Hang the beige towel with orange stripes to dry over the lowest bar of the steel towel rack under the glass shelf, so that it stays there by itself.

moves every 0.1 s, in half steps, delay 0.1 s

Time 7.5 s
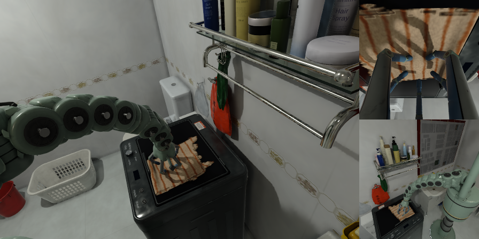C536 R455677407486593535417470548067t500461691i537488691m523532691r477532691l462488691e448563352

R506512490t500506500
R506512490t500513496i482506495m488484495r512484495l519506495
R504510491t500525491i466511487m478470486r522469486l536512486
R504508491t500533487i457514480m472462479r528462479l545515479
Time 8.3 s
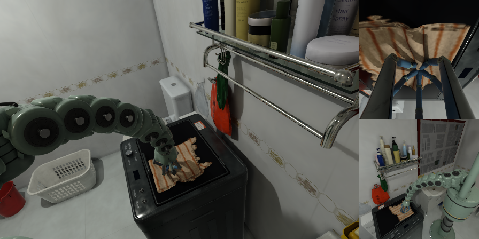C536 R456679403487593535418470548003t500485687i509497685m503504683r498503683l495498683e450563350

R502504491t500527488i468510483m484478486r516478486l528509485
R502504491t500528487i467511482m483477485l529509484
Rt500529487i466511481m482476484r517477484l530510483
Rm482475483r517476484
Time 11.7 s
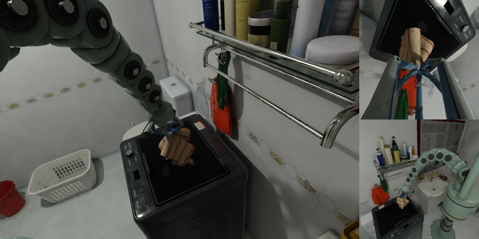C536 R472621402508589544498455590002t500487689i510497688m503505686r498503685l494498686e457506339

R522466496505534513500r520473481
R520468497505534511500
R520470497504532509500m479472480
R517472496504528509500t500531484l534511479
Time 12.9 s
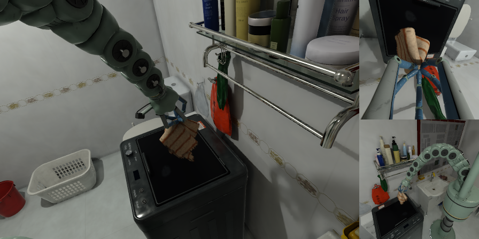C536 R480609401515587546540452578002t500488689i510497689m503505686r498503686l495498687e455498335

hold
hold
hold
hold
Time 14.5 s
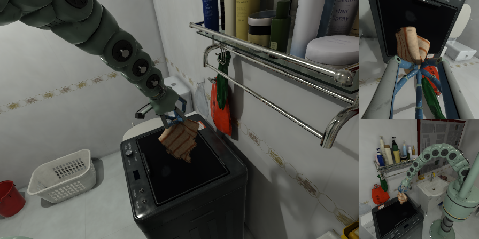C536 R480609401515587546540452578002t500488689i510497689m503505686r498503686l495498687e455498335

hold
hold
hold
hold
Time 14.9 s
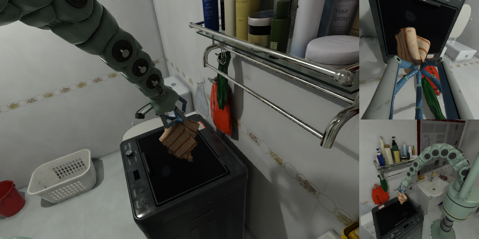C536 R480609401515587546540452578002t500488689i510497689m503505686r498503686l495498687e455498335

hold
hold
hold
hold
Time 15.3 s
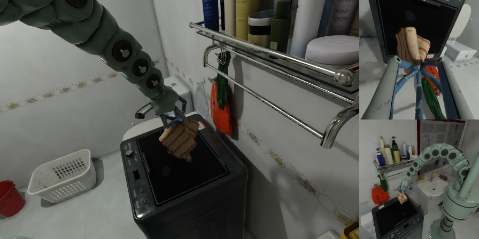C536 R480609401515587546540452578002t500488689i510497689m503505686r498503686l495498687e455498335

hold
hold
hold
hold
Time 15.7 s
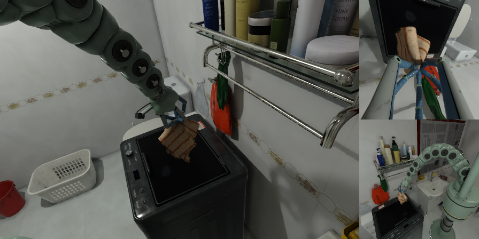C536 R480609401515587546540452578002t500488689i510497689m503505686r498503686l495498687e455498335

hold
hold
hold
hold
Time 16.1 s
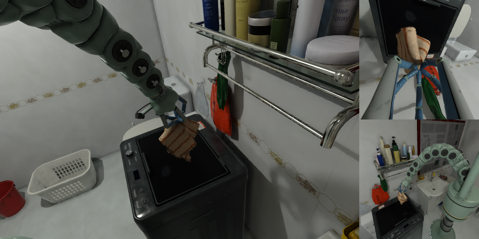C536 R480609401515587546540452578002t500488689i510497689m503505686r498503686l495498687e455498335

hold
hold
hold
hold
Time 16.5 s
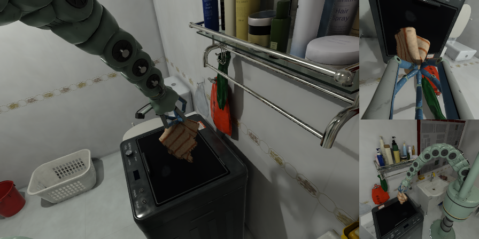C536 R480609401515587546540452578002t500488689i510497689m503505686r498503686l495498687e455498335

hold
hold
hold
hold
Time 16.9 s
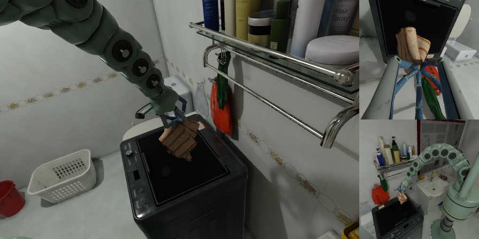C536 R480609401515587546540452578002t500488689i510497689m503505686r498503686l495498687e455498335

hold
hold
hold
hold
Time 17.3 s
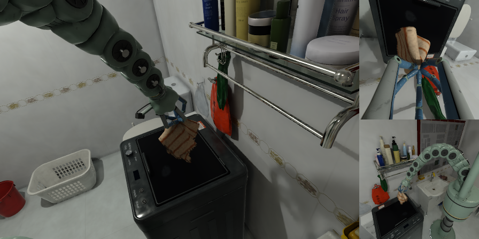C536 R480609401515587546540452578002t500488689i510497689m503505686r498503686l495498687e455498335

hold
hold
hold
hold
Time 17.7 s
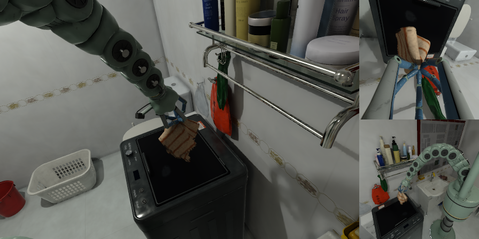C536 R480609401515587546540452578002t500488689i510497689m503505686r498503686l495498687e455498335

hold
hold
hold
hold
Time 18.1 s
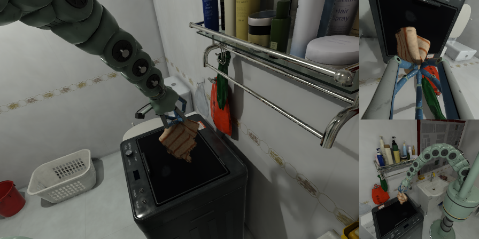C536 R480609401515587546540452578002t500488689i510497689m503505686r498503686l495498687e455498335

hold
hold
hold
hold
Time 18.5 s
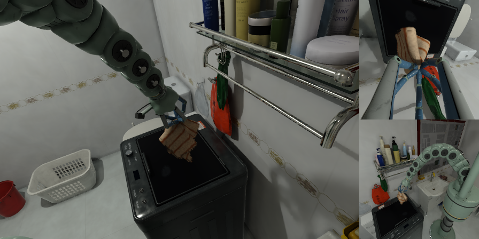C536 R480609401515587546540452578002t500488689i510497689m503505686r498503686l495498687e455498335

hold
hold
hold
hold
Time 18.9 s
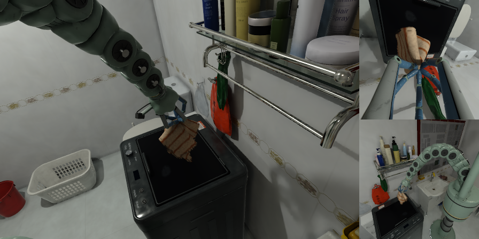C536 R480609401515587546540452578002t500488689i510497689m503505686r498503686l495498687e455498335

Re511498495
R500498498502502501500
R501494498504506501500
R505488495504510501500
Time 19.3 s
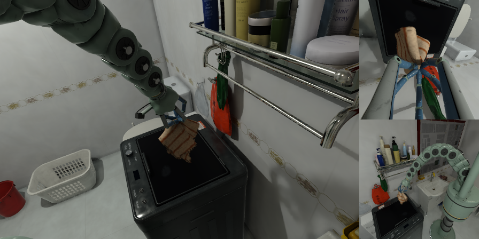C536 R480609400515587547541451577001t500488689i510497689m503505686r498503686l495498687e456498334

R505480495508514500500
R509472496513520501500
R511462493517524502500
R510456491519528503500
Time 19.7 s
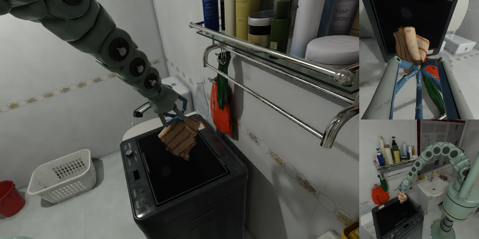C536 R482604400520583551550446568001t500489689i511497689m503505687r498503686l495498687e455494330

R510454489519532503500
R512454489521532501500
R510454489521532501500m479471479
R513454493521534503500
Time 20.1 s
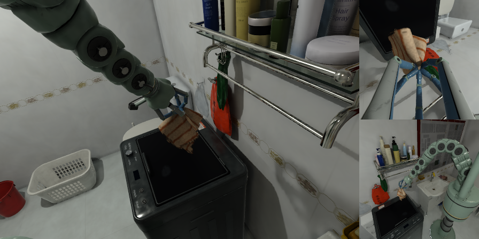C536 R485593398531575558563438546001t500489689i511496689m503505687r498503686l495498687e451489324

R511456493519534503500
R510456491519532501500i459513475
R510452491521532501500l535511479e472484487
R511454493521532501500e475488492
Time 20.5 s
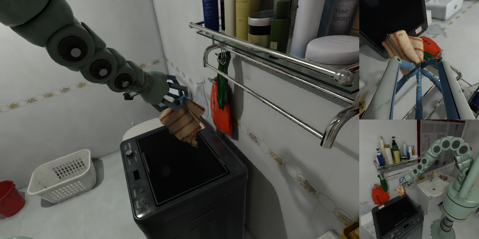C536 R488583396543567561573434520001t500490689i511496689m503505687r498503686l495498687e445485321

R511458495521532501500i458514475e470490497
R509460496520532499500r520472480e468494502
R509462496521532495500e467502506
R507468496522530490500e468510512
